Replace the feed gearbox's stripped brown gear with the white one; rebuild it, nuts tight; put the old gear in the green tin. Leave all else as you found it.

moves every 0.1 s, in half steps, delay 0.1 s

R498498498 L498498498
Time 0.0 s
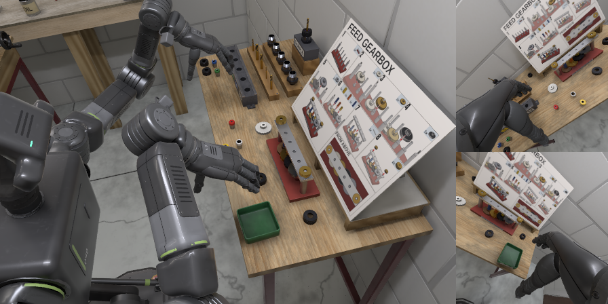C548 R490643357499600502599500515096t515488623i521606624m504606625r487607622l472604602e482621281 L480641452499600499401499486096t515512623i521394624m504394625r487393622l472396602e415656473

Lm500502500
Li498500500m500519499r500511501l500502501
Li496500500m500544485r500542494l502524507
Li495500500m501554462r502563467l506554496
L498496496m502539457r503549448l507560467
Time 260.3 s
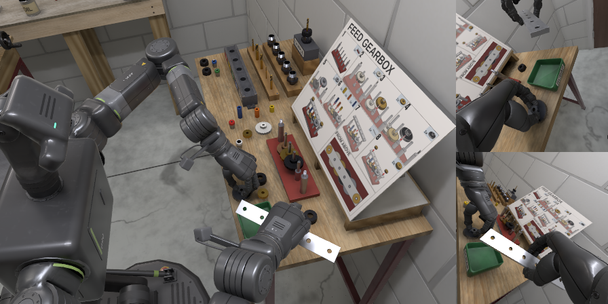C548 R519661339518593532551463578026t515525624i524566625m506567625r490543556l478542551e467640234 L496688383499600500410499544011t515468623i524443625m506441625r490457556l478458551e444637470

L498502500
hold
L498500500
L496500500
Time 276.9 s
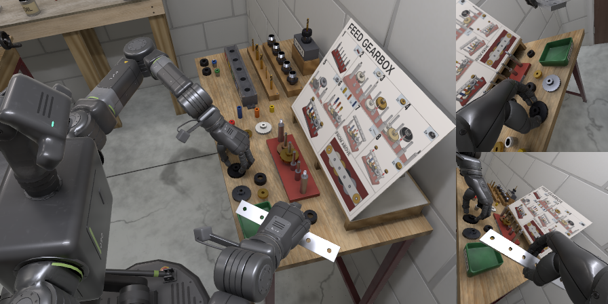C548 R519661339518593532551463578026t515525624i524566625m506567624r490543556l478542551e467640234 L492686403499600500411499545030t515476624i524431626m506431625r490460566l479461559e424641481

L496460500
L498442500
L500428500
L508422499
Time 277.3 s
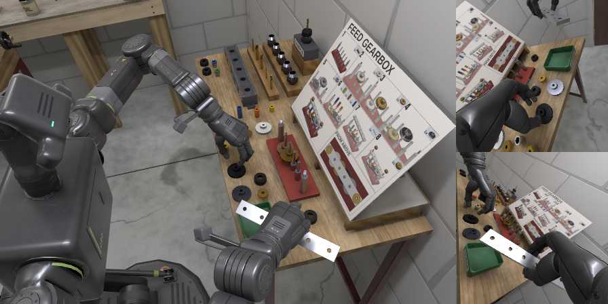C548 R519661339518593532551463578026t515525624i524566625m506567624r490543556l478542551e467640234 L492676404499600500411499545030t515476624i524431626m506431625r490460566l479461559e424638481

L528432502
L552450504e533476481
L573474508e540484477
L583490509e544492474
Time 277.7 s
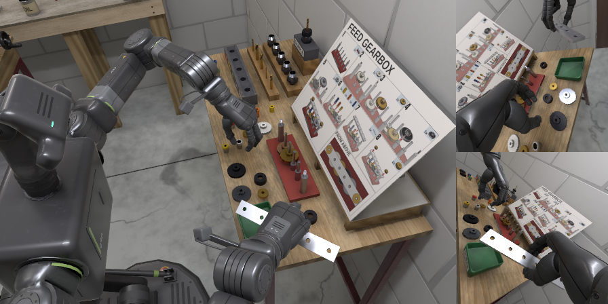C548 R519661339518593532551463578026t515525624i524566625m506567624r490543556l478542551e467640234 L500664404498600500411499545030t515476624i524431626m506431625r490460566l479461559e429633478

L585498507e546498472
L585498505e550498468
L583498507e546500468
L577504508
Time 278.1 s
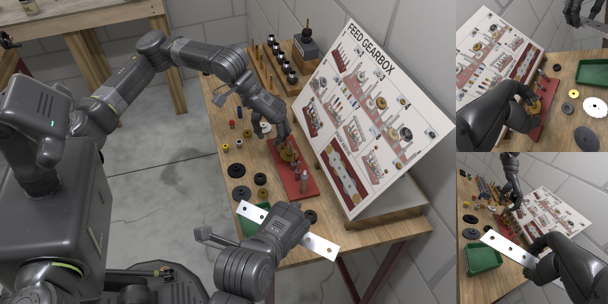C548 R519661339518593532551463578026t515525624i524566625m506567624r490543556l478542551e467640234 L519664407498600500411498545030t515476624i524431626m506431625r490460566l479461559e439631472

L559512507
L537528505
L516526503
L504518500
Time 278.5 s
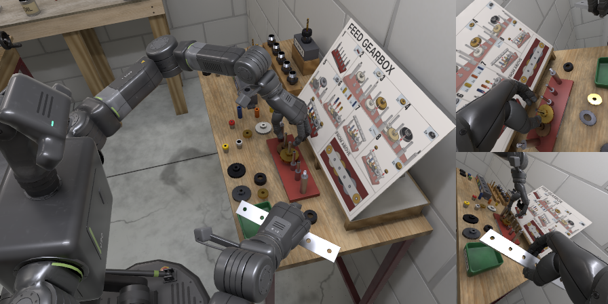C548 R520661339518593532551463578026t515525624i524566625m506567624r490543556l478542551e467639234 L530667408498600500411498545030t515476624i524431626m506431625r490460566l479461559e446633467

hold
Rt503526491m500490496
hold
hold
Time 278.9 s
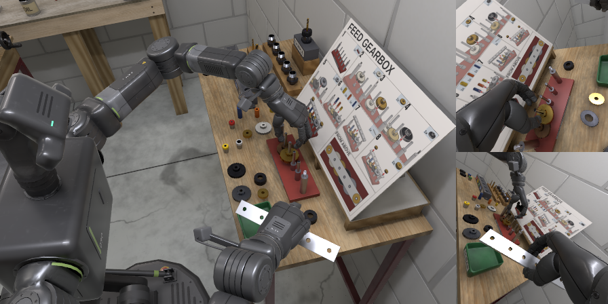C548 R519661339518593532551463578026t515525624i524566625m507567625r490543556l478542551e467639234 L531669408498600500411499545030t515476624i524431626m506431625r490460566l479461559e447634467

L498502500
L496508500
L496518500
L498524502
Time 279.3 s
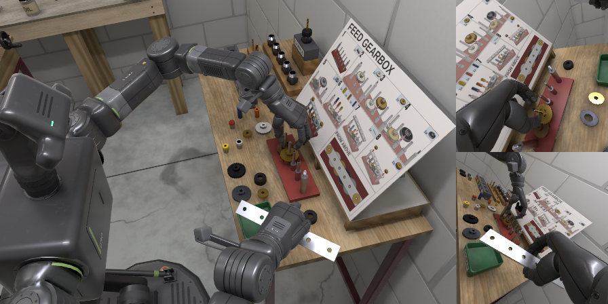C548 R519661339518593532551463578026t515526624i524567626m507567625r490543556l478542551e467639234 L530671408498600500411499545030t515476624i524431626m506431625r490460566l479461559e447635468

L500528500
L498528500
L498528500
L498524502
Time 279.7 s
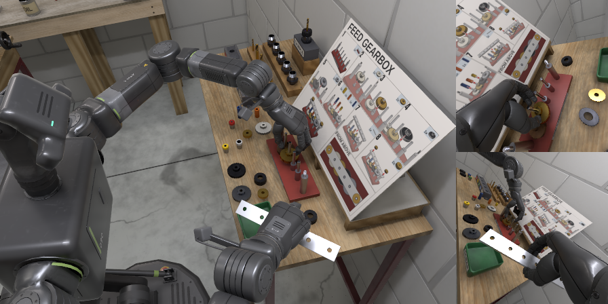C548 R520661339518593532551463578026t515526624i524567626m507567625r490543556l478542551e467639234 L531677408498600500411499545030t515476624i524431626m506431625r490460566l479461559e446638468

L496518502e498502502
L496512500
hold
L498500500
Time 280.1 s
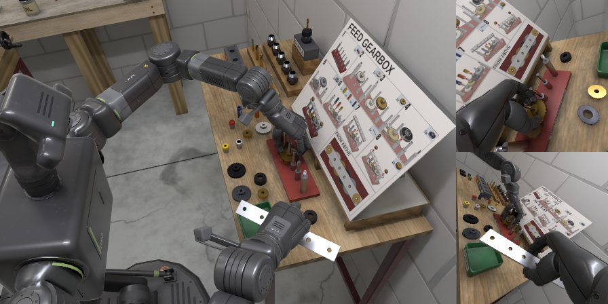C548 R519661339518593532551463578026t515526624i524567626m507567625r490543556l478542551e467640234 L531681409499600500411499545030t515476624i524431626m506431625r490460566l479461559e446639469

hold
L498498500
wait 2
L500498500t500495500i499506500m500505500
hold
L500498500t500495500i500506500m500505500
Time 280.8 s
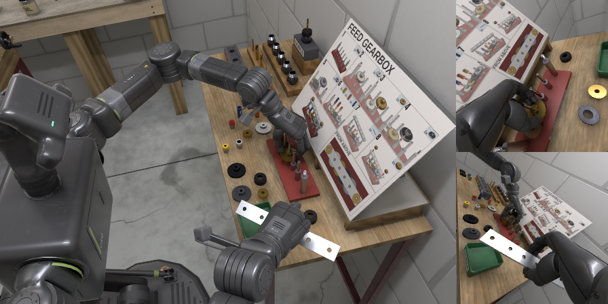C548 R519661339518593532551463578026t515526624i524567626m507567625r490543556l478542551e467640234 L531681409499600500411499545027t515475624i524432626m506432625r490460566l479461559e446639469

Lt500495500i500506500m500505500
Li500506500m500505500
Lt500495500i500506500m500506500
Lt500499500i500503500m500501500
